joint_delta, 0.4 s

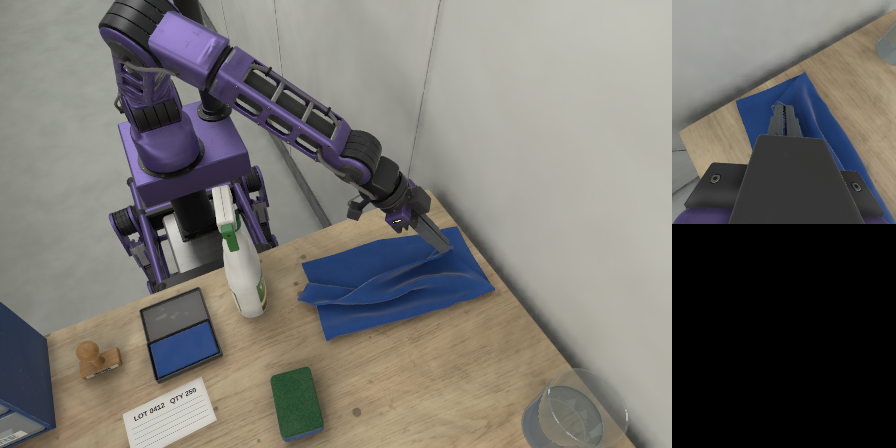R joints -2 36 39 95 -21 16 -6, 569 387 65, 42 53 -74, 78 -62 0, 3. Torso joints 45. Camera 915 10 751, -54 26 -80, 43 90 0

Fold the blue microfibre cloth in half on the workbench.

R509569558477482510420503
